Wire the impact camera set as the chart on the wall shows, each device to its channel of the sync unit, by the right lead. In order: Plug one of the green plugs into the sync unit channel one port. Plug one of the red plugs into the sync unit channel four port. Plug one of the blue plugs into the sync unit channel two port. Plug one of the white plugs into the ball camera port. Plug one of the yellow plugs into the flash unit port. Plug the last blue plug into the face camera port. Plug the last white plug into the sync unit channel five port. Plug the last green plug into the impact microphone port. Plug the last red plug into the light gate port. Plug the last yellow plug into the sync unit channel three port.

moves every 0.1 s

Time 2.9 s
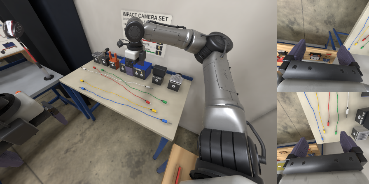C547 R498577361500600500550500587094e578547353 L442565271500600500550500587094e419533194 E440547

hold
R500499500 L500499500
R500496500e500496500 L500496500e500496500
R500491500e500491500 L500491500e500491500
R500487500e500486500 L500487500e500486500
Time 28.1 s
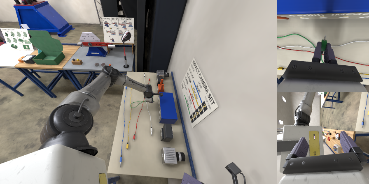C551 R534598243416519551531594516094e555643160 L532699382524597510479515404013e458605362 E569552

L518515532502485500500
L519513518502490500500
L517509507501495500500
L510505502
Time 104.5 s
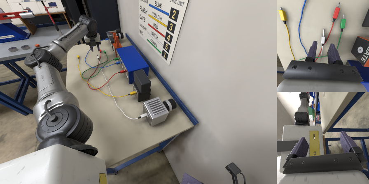C551 R534598243416519551531594516094e555643160 L422599428486597520595507532034e394571348 E569552

L501509492500488492500e493507494
L501510497500492495500
L500506500500496497500
hold
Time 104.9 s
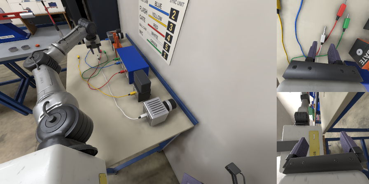C551 R534598243416519551531594516094e555643160 L422602427492598519591500542034e392574346 E569552

L500500500
hold
L500503500
L499512501
L499521501500500501500
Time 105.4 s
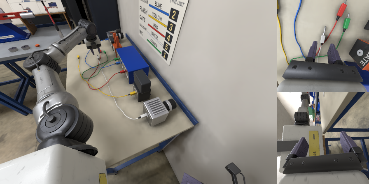C551 R534598243416519551531594516094e555643160 L422605427492598519591500541034e391574346 E569552

L499523501
L499521500
L500518500500499500500
L500514500
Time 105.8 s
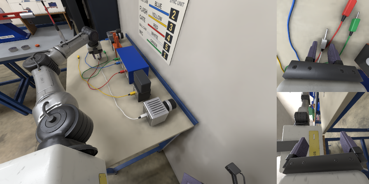C551 R534598243416519551531594516094e555643160 L422614427491598519591501542034e391575345 E569552

L500508500
hold
hold
L500500500500500500466
hold
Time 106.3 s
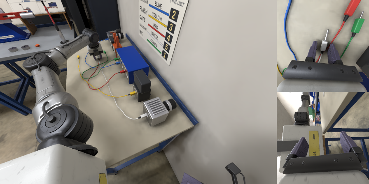C551 R534598243416519551531594516094e555643160 L422616427491598519591501542034e391575345 E569552

hold
hold
hold
hold
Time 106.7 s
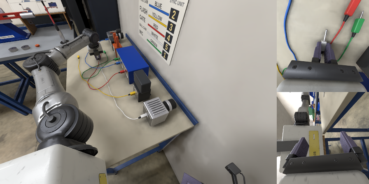C551 R534598243416519551531594516094e555643160 L422616427491598519591501542013e390575345 E569552

hold
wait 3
L501489501500505500500
L502477501500511500500
L503468500500515500500e501499501
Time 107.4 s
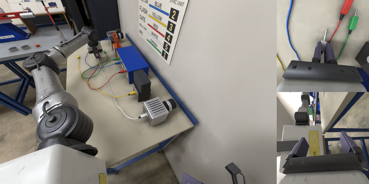C551 R534598243416519551531594516094e555643160 L422611427492598520594500535013e390574345 E569552

L505466498500517500500
L509472490500518500500
L512481482500518500500
L515490474500518500500
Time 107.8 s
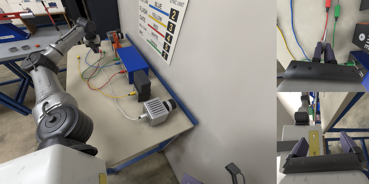C551 R534598243416519551531594516094e555643160 L426599423498598521600500509013e389574344 E569552

L518497468499519500500
L520501465499519500500
L520501464499518500500e488507487
L520501464500518499500
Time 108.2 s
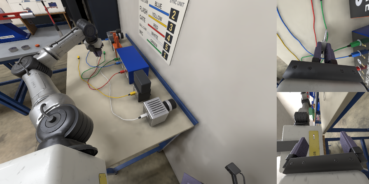C551 R534598243416519551531594516094e555643160 L434598409503598521598501481013e383575338 E569552

L521502464500518499500
L520502464499518500500
L520502465499519500500e494506492
L521502466499519500500
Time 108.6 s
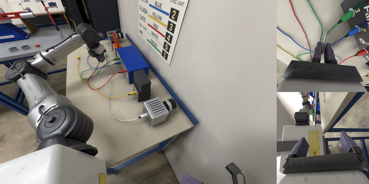C551 R534598243416519551531594516094e555643160 L442599393509598520589501455013e379577333 E569552

L522502465499518500500
L521503465499518500500
L521503466499519499500e498505497
L521502466499519499500e501506500
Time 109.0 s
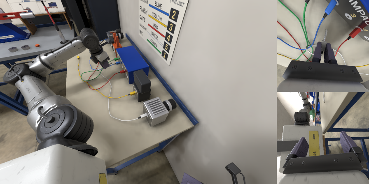C551 R534598243416519551531594516094e555643160 L452600378514598516573501432013e378579331 E569552

L521502466500518500500e501504501
L522502466500518500500e502503503
L522504468499518500500e503501505
L523510474499517500500e508500509
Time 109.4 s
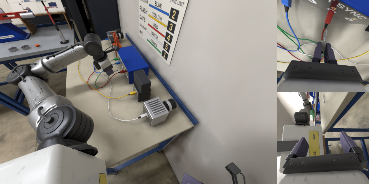C551 R534598243416519551531594516094e555643160 L461601364518598512552501415013e379580333 E569552

L524515482500515500500
L522512492500509499500
L517507499500504500500
L510503502500502500500
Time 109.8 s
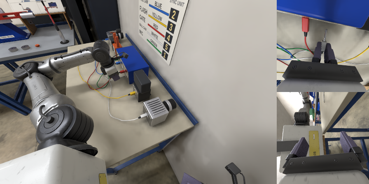C551 R534598243416519551531594516094e555643160 L470606359519598509539501408013e383579338 E569552

hold
hold
hold
L503500501
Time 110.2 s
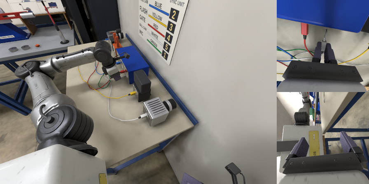C551 R534598243416519551531594516094e555643160 L471606359519598509538501407013e384579338 E569552

L506500503499499499500
L507500504
L507500503
L506500502
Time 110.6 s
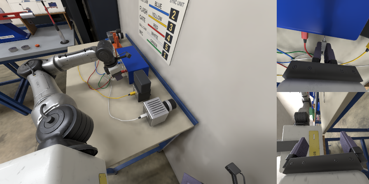C551 R534598243416519551531594516094e555643160 L473606361520598508539499408013e386578341 E569552

L507500503500500500500
hold
hold
hold
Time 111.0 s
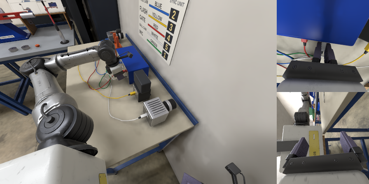C551 R534598243416519551531594516094e555643160 L475606361520598508538499408013e388577342 E569552

L505500502
L509500504
L512500505e510501509
L513500506
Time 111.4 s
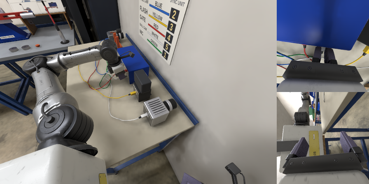C551 R534598243416519551531594516094e555643160 L477606362519598507538499408013e390577344 E569552

L514500506
L515500507
L512500505
hold
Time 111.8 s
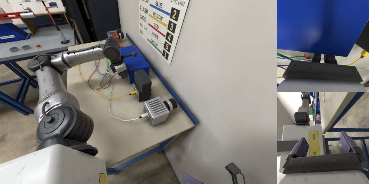C551 R534598243416519551531594516094e555643161 L480606363519598507538499408013e393576347 E569552

hold
hold
L503500501
L498500499
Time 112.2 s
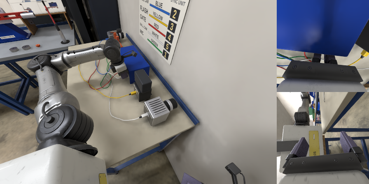C551 R534598243416519551531594516094e555643160 L480606363519598507538499408013e393576347 E569552

L497500499
hold
hold
hold
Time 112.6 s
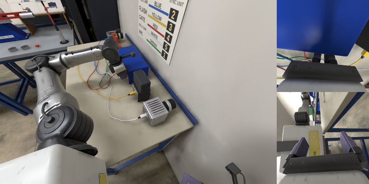C551 R534598243416519551531594516094e555643160 L479606363520598508538500408013e391577345 E569552

L499499499500500500521
L500499500
hold
hold
hold
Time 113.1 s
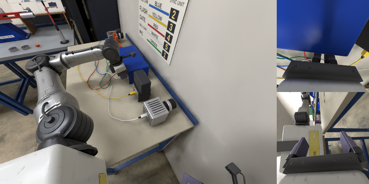C551 R534598243416519551531594516094e555643160 L480606363520598508538500408013e391577346 E569552

hold
hold
hold
hold
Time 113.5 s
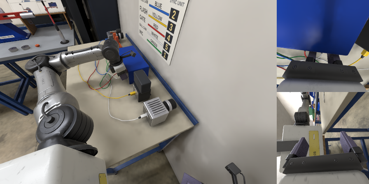C551 R534598243416519551531594516094e555643160 L479606363520598508538500408034e391577345 E569552

hold
L494488498500496500500
L488476498500491500500e495505496
L483474506501487499500
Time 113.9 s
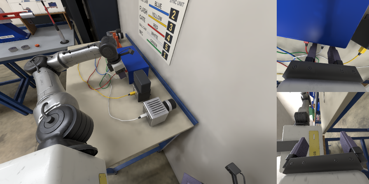C551 R534598243416519551531594516094e555643160 L477601363520598509544500410034e390577344 E569552

L481479517501484499500
L479488528501483499500
L479496535501482499500
L480499538501482500500e497502497
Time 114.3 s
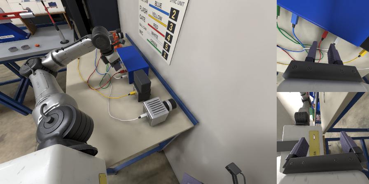C551 R534598243416519551531594516094e555643160 L468595373518597515565500424034e387577341 E569552

L480499539501482500500
L480500539501482499500
L480501539502482499500
L479501539502482500500e502498502
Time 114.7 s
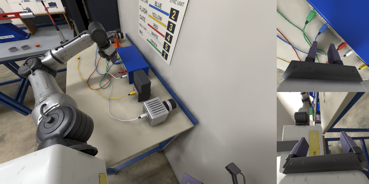C551 R534598243416519551531594516094e555643160 L459595390514597521583500444034e386577341 E569552

L480501538502483500500e504500504
L480502538502483499500e504499504
L480502539502482499500e505498505
L480503539502482500500e508496508
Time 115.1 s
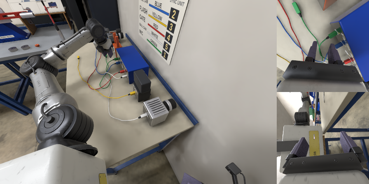C551 R534598243416519551531594516094e555643160 L450595407509596526595499468034e388576343 E569552

L480503539502482500500e510497509
L480503539502482500500e512496511
L481504538502482500500e513495511
L481506536502483500500e514497512
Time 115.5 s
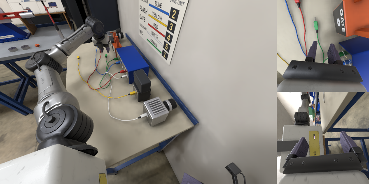C551 R534598243416519551531594516094e555643160 L441597423502596529600500495034e393575347 E569552

L483505532502484500500e514497511
L488509522501487501500
L495511511501490501500
L499509504501495500500
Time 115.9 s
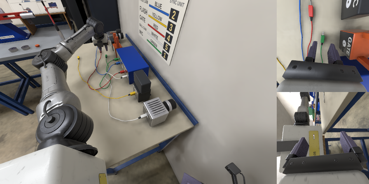C551 R534598243416519551531594516094e555643160 L436601433496595530599500515034e397574350 E569552

hold
hold
hold
hold
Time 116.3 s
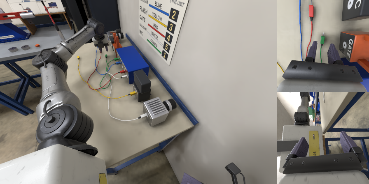C551 R534598243416519551531594516094e555643160 L436602433496595530599499516034e397574350 E569552

hold
L500511500500499500500
L500522500500498501500
L500526501500498501500
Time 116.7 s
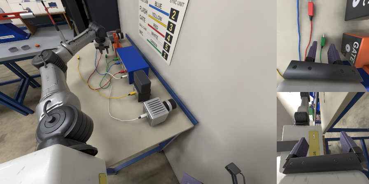C551 R534598243416519551531594516094e555643160 L436608434494595530598500518034e397574350 E569552

L501524501500498500500
L500520500
L500515500
L500509500
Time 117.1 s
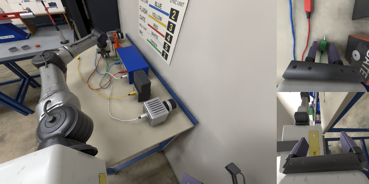C551 R534598243416519551531594516094e555643160 L436616434494595530598500519034e397575350 E569552

L500503500
hold
L500500500500500500466
hold
hold
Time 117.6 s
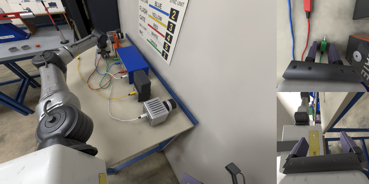C551 R534598243416519551531594516094e555643160 L436616434494595530598500519031e397575350 E569552

hold
hold
hold
hold
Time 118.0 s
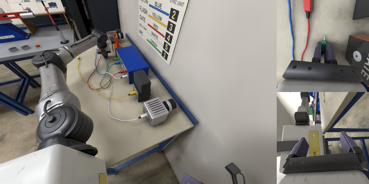C551 R534598243416519551531594516094e555643160 L436616434494595530598500519013e397575350 E569552

hold
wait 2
L499485504500503501500
L498473508500507502500
L498477513501512504500e509498507
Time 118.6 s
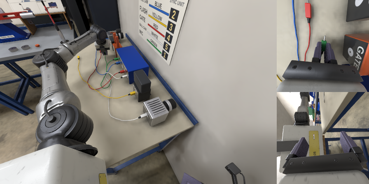C551 R534598243416519551531594516094e555643160 L436609436494595531599502512013e398574351 E569552

L498487516501516505500e510500507
L498493516501518506500
L498496515501519506500
L497498515501519506500
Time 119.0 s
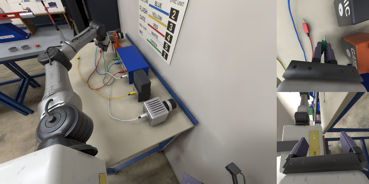C551 R534598243416519551531594516094e555643160 L435606443495594533598511485013e402573354 E569552

L498497515502519505500
L498497514502518505500
L498498513502518506500
L498499512503519506500
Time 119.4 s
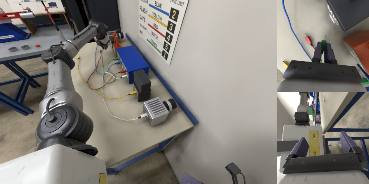C551 R534598243416519551531594516094e555643160 L434605449497593537589519459013e406572356 E569552

L498500512504519505500
L498500511504518504500
L498500510504518504500
L498501510504519504500
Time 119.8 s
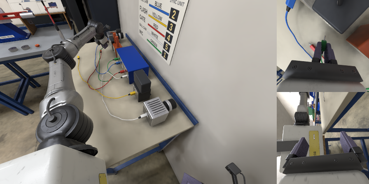C551 R534598243416519551531594516094e555643160 L433605454502591542573528437013e407572357 E569552

L498501509504519504500
L498501509504518504500
L499501508504518504500
L499501508505518504500
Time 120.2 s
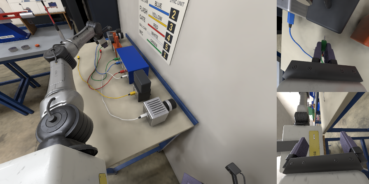C551 R534598243416519551531594516094e555643160 L433606457509588546551536421013e408572357 E569552

L499501508505517504500
L501501508503513503500
L505500506502508502500
L505500504
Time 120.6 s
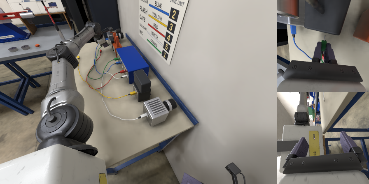C551 R534598243416519551531594516094e555643160 L434606460514587548535541416013e410572358 E569552

hold
hold
hold
L502500501499501500500
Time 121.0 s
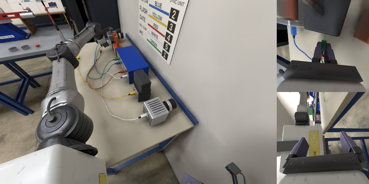C551 R534598243416519551531594516094e555643160 L434606460514587548535541416013e410572358 E569552

L506500502
L508500503
L507500503
L506500503
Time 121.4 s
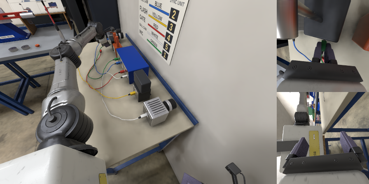C551 R534598243416519551531594516094e555643160 L436606462514587547535540415013e413572360 E569552

L507499503500500500500
hold
hold
hold
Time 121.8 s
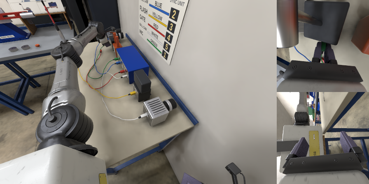C551 R534598243416519551531594516094e555643160 L437606462513587547535540415013e415571360 E569552

hold
L506499502
L509499504
L512499505
